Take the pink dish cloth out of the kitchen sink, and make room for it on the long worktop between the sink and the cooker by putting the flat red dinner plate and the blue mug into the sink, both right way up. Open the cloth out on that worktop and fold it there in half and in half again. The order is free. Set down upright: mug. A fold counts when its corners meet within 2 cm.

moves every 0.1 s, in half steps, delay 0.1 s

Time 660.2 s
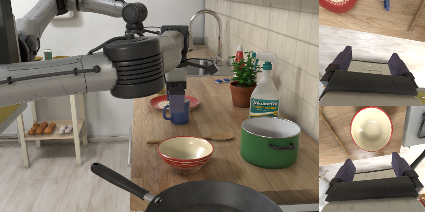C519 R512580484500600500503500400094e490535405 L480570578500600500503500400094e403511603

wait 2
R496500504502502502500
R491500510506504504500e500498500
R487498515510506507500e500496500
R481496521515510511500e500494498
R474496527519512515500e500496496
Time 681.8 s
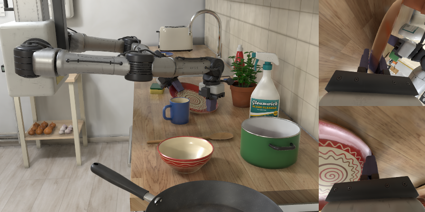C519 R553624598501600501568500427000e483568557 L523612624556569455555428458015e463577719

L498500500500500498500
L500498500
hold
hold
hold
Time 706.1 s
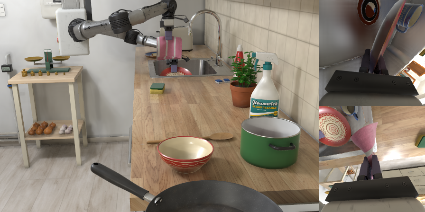C519 R514573759501600500505500400007e453544708 L525642838503581442504442419013e452587900

L502546502
L500528502
L500512500
hold
L502500500
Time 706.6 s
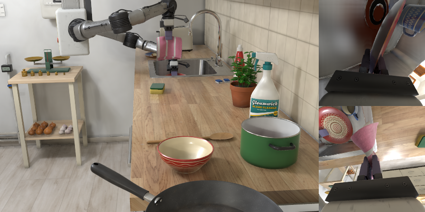C519 R514573759501600500505500400007e453543708 L526651838503581442504441419013e451592893

L502500500502498500500
hold
hold
hold
hold
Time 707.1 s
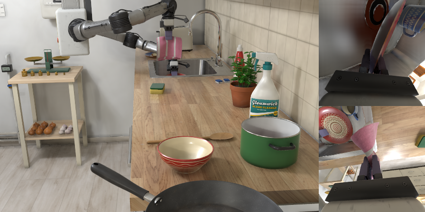C519 R514573759501600500505500400007e453544708 L526651838503581442505442419013e451592893

hold
hold
hold
hold
hold
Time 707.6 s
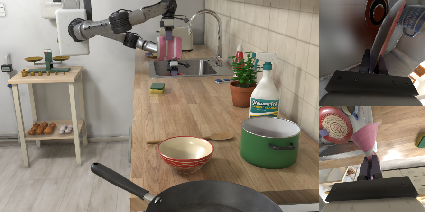C519 R514573759501600500505500400007e453544708 L526651838503581442505442419013e451592893

L502506502506500500513
L502510506508500500523
L499520512514498501500
L499528518520498501533
L499524516520500501500
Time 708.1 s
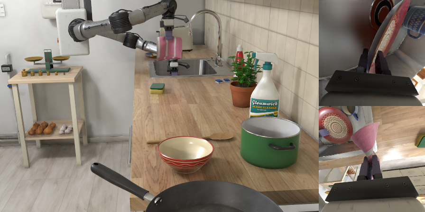C519 R514573760501600500505500400007e453544708 L526654840503585447505447416026e451593892

L501524518520500501526
L501526520520500499500
L499528522520500501510
L499528522520500501500
L499520518518500501500
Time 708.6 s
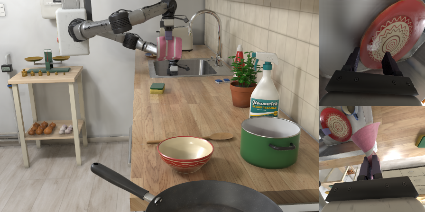C519 R514573760501600500505500400007e453544708 L525662845502593463505463407058e451593886

L499492522
L497456522504500500500e510466567
L495422522510500501500
L489402511516500501500
L488394501518500501500
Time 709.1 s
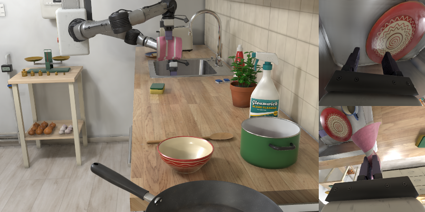C519 R515573760501600500505500400007e453543708 L524651851502597474505474404058e452586894

L486394501518500501500e512420527
L486392503518500501500
L488392505518500503500
L484394507518500503500
L479400513518500503468e495426514
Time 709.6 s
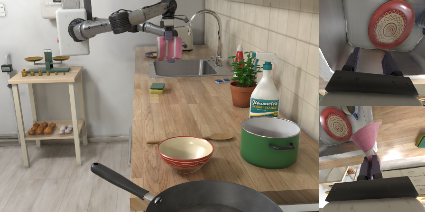C519 R515573759501600500505500400007e453543708 L521622851501600491506491401058e455565903

L466418538514500501500e487432545
L452440563508500500500e477450579
L443462581e468466596
L441476587e460478602
L441484589500500502500e452484601
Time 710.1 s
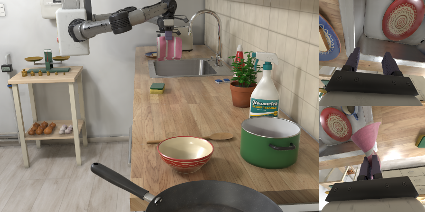C519 R514573760501600500505500400007e453544708 L509604866501600500506500400058e450549918

L441486589e446482595
L439486591
L439486591
L439486591
L445486583
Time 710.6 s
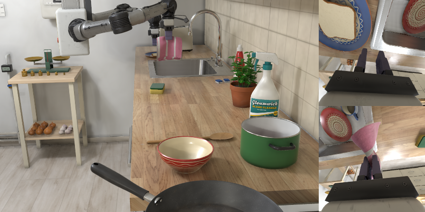C519 R514573759501600500505500400007e453544708 L492600891500600500506500400026e435545944

L467492550
L489498515
hold
hold
hold
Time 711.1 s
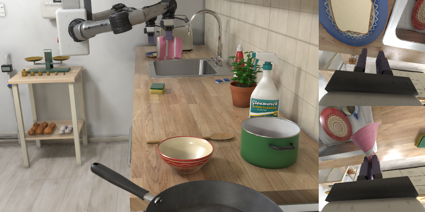C519 R515573759501600500505500400007e453544708 L486598899500600500506500400026e426545954

hold
L502500500
L504500500
hold
hold
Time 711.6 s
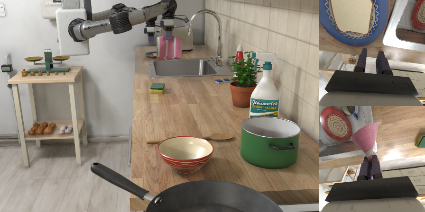C519 R514573759501600500505500400007e453544708 L486598900500600500506500400026e426545954

hold
hold
hold
hold
hold
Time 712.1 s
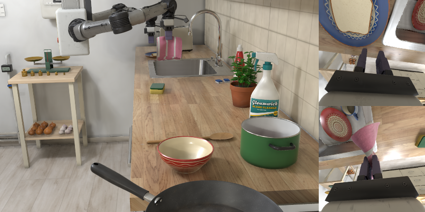C519 R514573759501600500505500400007e453544708 L486598900500600500506500400026e426545954

hold
hold
B500498500
B499495499
B498490499
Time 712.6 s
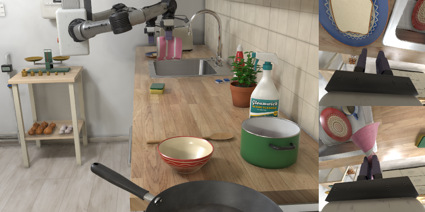C519 R515573759501600500505500400007e453544708 L486598899500600500506500400026e426545954

B498485498
B497480498
B496474497
B496469497
B495465496
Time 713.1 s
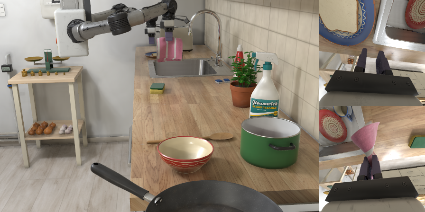C519 R514573747500600500504500400007e453544698 L487598887500600500505500400026e428545944

B494461496
B494456496
B493452495
B493448494
B493445494
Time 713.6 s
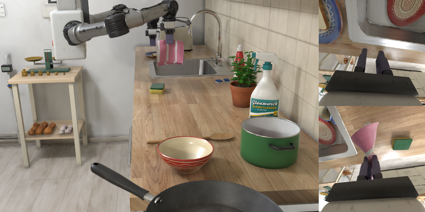C519 R515573720501600500502500400007e452544673 L490598861500600500503500400026e431545920

B492441494
B493438493
B493436493
B492434493
B493431493
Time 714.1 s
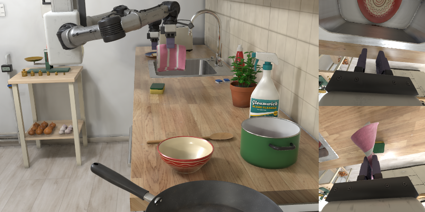C519 R515573682501600500500500400007e451544638 L494598824500600500501500400026e436545885

B493430493
B493429492
B494428492
B494427492
B494427492
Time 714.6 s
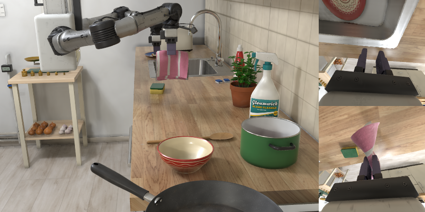C519 R514573639501600500497500400007e449544597 L498598780500600500498500400026e442545844

B495427492
B496428493
B496429493
B496431493
B497433493
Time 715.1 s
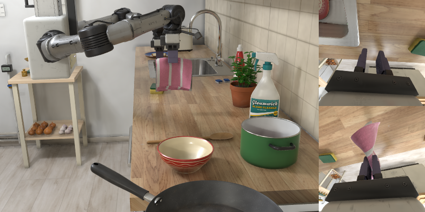C519 R514573594501600500494500400007e448544554 L502598736500600500495500400026e447545802

B498435493
B498437493
B498440493
B498444494
B499447495
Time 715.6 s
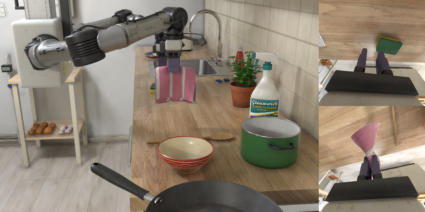C519 R514573555500600500491500400006e446544516 L505598698500600500492500400026e452545764

B500451495
B499455495
B499459495
B500464496
R502500502 L502500502 B501468497
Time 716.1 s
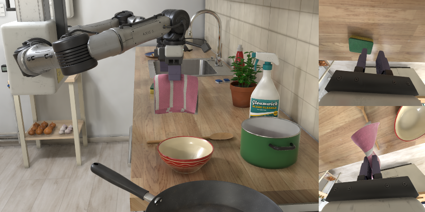C519 R513573527500600500489500401006e445544488 L507598670500600500490500400026e456545736

B500473497
B500478498
B500484498
B500489499
B500494499
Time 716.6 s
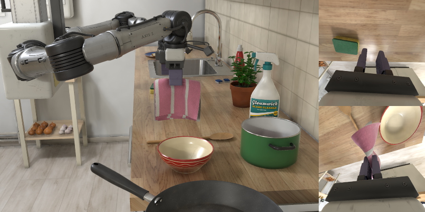C519 R513573514501600500489500401006e444544474 L509598656500600500489500401026e458545721

hold
hold
hold
hold
hold
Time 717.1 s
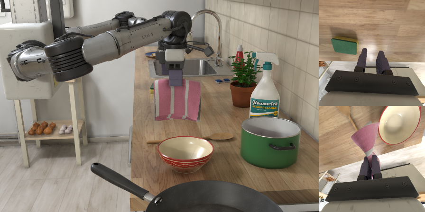C519 R513573513501600500489500401006e444544472 L509598656500600500489500401026e458545719

hold
hold
hold
hold
hold
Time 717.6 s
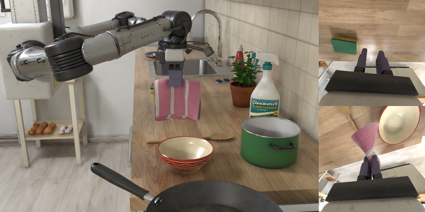C519 R513573513500600500488500401006e444544472 L509598656500600500489500401026e458545719

hold
hold
hold
R507508543494498500500 L498500508500498500500
R513516587488496501500 L495502514
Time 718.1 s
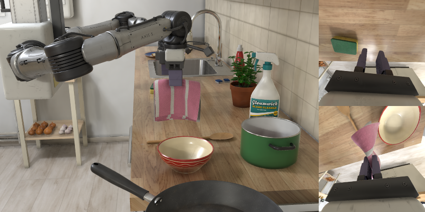C519 R513573513501600499488499401006e444544472 L509598656500600500489500401026e458545719

R516522607488494501500 L497500520500498500500
R516522605488494501500e558486562 L495502518500496500500
R516520601486494499500 L493502516
R516518599486494499500 L495502516500498500500
R516518601488494501500 L495500518500496500500
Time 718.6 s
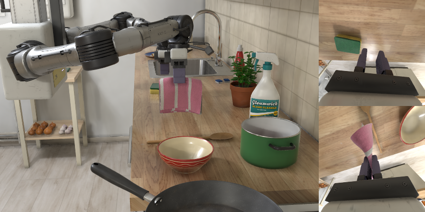C519 R518579542501599486494486401006e460541488 L507599660500600500492500400026e456546723

R516520601488494501500 L495502518
R516520601488494499500e549492591 L495502518500498500500
R516518601488494499500e544492597 L495502516500496500500
R516518601488494501500e540498603 L495502516
R516520601486494501500e536504610 L495502518500498500500
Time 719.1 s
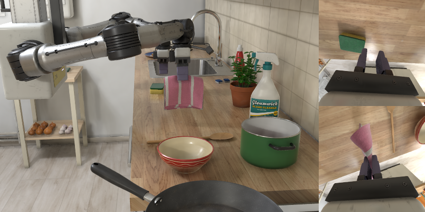C519 R523584570501597474500474403006e474539512 L506599665500600500495500400026e453546726

R516520601486494499500e527506612 L493502518500496500500
R514522601488494499500e521510613 L493502516
R510528597490494499500e516518609 L495502516500498500500
R507536593492496500500e508524603 L495500518500496500500
R501546586e503530590 L495502516
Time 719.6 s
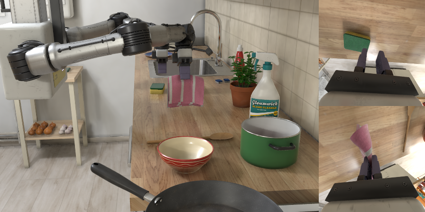C519 R526591598502593463505463407006e481542543 L504599670500600500498500400026e450547730

R497554582e497536578 L495502516500498500500
R497560578508500500500e498544568 L495502516500498500500
R495564576514500501500e496542560 L493502516500496500500
R496568574520500499500e495544546 L493502516
R496570572524500499500 L495502518500498500500
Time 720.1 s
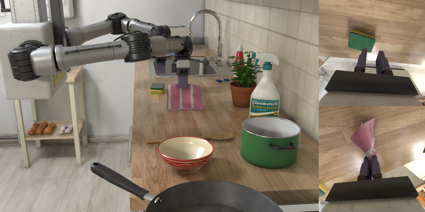C519 R526607620501595469505469405006e481552565 L503600674500600500501500400026e447547733

R496568572526498502500 L495502518500496500500
R496564570528498502500 L495500516
R496550562530500500500 L495500516500496500500
R497534550530500500522 L495502516
R500518530520500501500 L495502516500498500500
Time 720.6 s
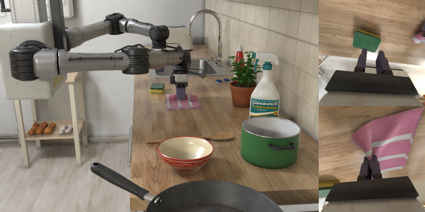C519 R524623639500600494506494400006e479566574 L501600679500600500504500400026e443548736

R501504512 L495502516500498500500
R502498506
R500500502
L500500500
hold
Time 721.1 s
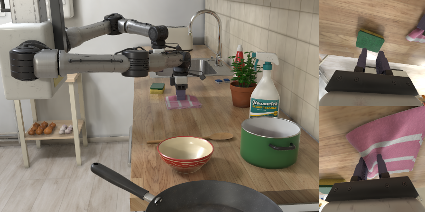C519 R524625642500600500506500400028e479568575 L500601681500600500505500400026e441549737

hold
hold
hold
R500466492
R501434480 L500500492
R505434454e516454441 L508504458
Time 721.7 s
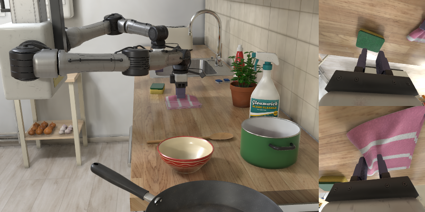C519 R524620640500600500506500400028e479567573 L500601682500600500505500400026e441549737

R504452428 L517508423e551490455
R503466408 L520510405
R504476404 L518508405
R504480404 L517512409
R502480406500500500497 L517512409
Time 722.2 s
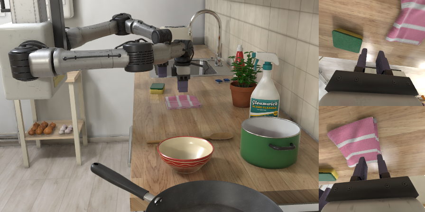C519 R525609619500600500506500400028e483558551 L505603660500600500505500400026e454547726

R498482404e493484407 L519514409e550500431
R492486403e487484407 L519516409e549500425
R482492405e484490407 L521520409e545504423
R469500408e478496406 L521526411
R463502414 L519526415
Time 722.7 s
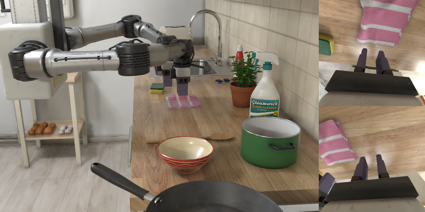C519 R522605592501600500506500400025e481555525 L510608635500600500505500400026e467548706

R465504422 L517524423
R477502451 L513514451
R491502481500500502500 L505506482
L502500500
R500500502
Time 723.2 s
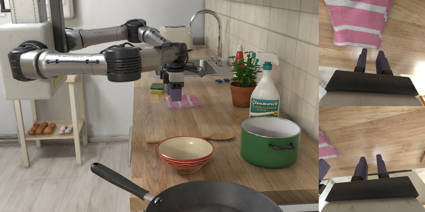C519 R516606578500600500506500400025e475555508 L513612621500600500505500400026e474552691

hold
hold
hold
hold
hold
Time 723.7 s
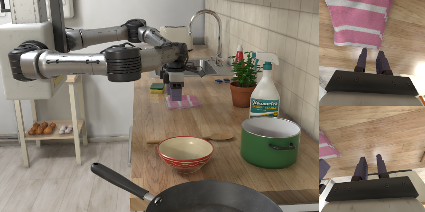C519 R516605578500600500506500400025e475555508 L513612621500600500505500400026e474552691

R498502502 L500498502
hold
hold
hold
L502544502500498500500
L504584504500496500500
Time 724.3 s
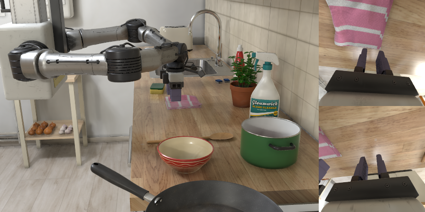C519 R516606579500600500506500400025e475555508 L514612621500600500505500400026e474552691

L500580502
L500550500500498500500e502522494
R502498500 L502522502
L502508502
hold
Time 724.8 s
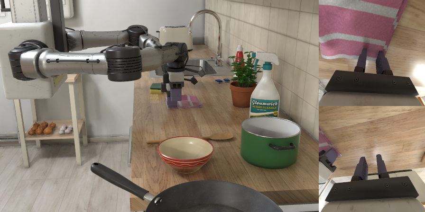C519 R516605579500600500506500400025e475555508 L514626622500600500507500400026e474560690

hold
L498502502
L498496502500500500490
L498496500500500500490
L500498500500500500490
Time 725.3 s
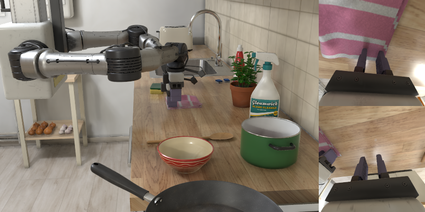C519 R516606579500600500506500400025e475555508 L514626622500600500507500400026e474560690

hold
L500500500500500500490
L500500500500500500492
L500500500500500500492
L500500500500500500493
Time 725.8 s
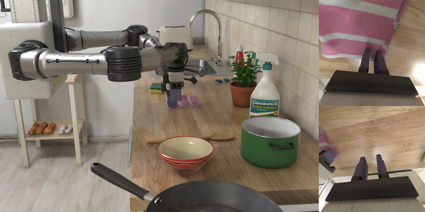C519 R516606579500600500506500400025e475555508 L514626622500600500507500400010e474559690

L500500500500500500495
hold
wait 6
L500500498
hold
hold
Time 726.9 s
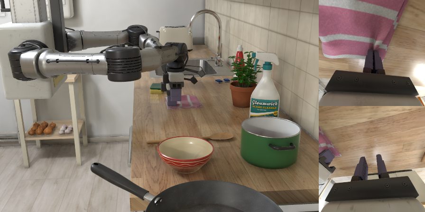C519 R516606579500600500506500400025e475555508 L514626622500600500507500400002e474559690

hold
hold
L504492506500516496500
L509482513499530490500
L513478515499534490500
L513480515499534490500
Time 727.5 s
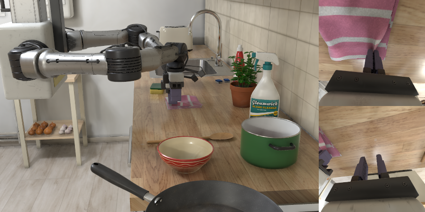C519 R516606579500600500506500400025e475555508 L515623623505600499493499400002e474558692

L513482515499534490500
L513484517499534490500e493484518
L515484515497534490500e491486521
L515486517495534490500
L515490517492534492500
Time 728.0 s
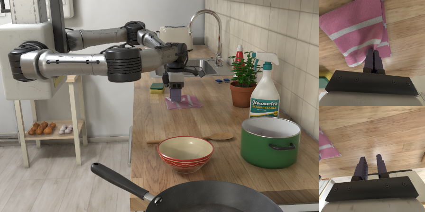C519 R516606579500600500506500400025e475555508 L519618627513599494461499408002e472555697

L515494517490534493500
L515494517488532491500
R500502504 L517496517488532491500
R498506526 L517498517488534491500
R497508548 L517496517488534491500
